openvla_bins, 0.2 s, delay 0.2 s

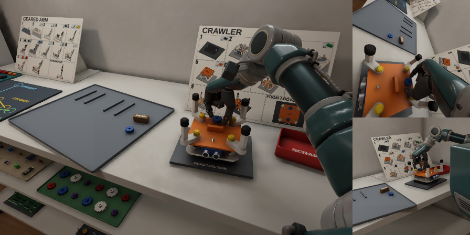R 111 -2 560, 2 85 53, -63 -40 67, 18, tips 15 24 124, 15 70 125, 7 43 72, -10 40 61, -22 40 56. Camera 377, -1 -85 -53

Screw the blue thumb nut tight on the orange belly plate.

128 128 127 128 128 128 47 128 128 128 128 128 128 128 128 128 128 128 129 128 128 129
